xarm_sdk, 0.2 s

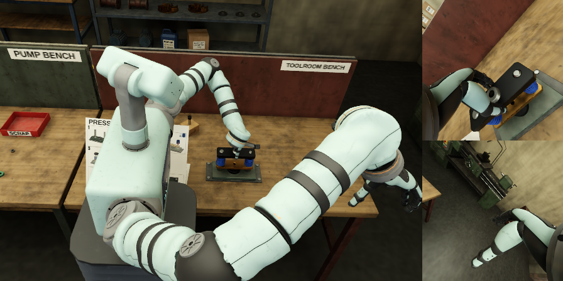R 508 -240 616, 0 0 -100, 100 0 0, 81, tips 13 -10 103, 18 89 104, 3 90 105. L 323 385 135, 1 0 -100, -1 -100 0, 46, tips 12 -11 105, 17 -69 106, 3 -69 106. Base. Camera 176 -603 1083, 3 74 -67, 100 0 4
right.set_servo_cartesian([507.8, -239.7, 615.8, 179.9, 0.0, 90.0])
right.set_gripper_position(850)
right.move_thumb(12.6, -10.3, 103.3)
right.move_index(17.8, 89.0, 104.3)
right.move_middle(3.4, 89.6, 105.3)
left.set_servo_cartesian([322.9, 385.0, 134.5, -179.8, -0.7, -0.4])
left.set_gripper_position(481)
left.move_thumb(12.3, -10.6, 104.7)
left.move_index(16.8, -68.6, 105.6)
left.move_middle(3.1, -69.0, 105.5)
base.move(0.0, 0.0, 0.0)

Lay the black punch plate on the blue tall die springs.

right.set_servo_cartesian([507.2, -240.3, 615.9, 179.9, -0.1, 90.0])
left.set_servo_cartesian([323.0, 384.1, 134.7, -179.8, -0.7, -0.5])
left.set_gripper_position(329)
left.move_thumb(14.5, -48.2, 92.8)
left.move_index(16.7, -44.0, 100.3)
left.move_middle(3.6, -54.5, 102.0)
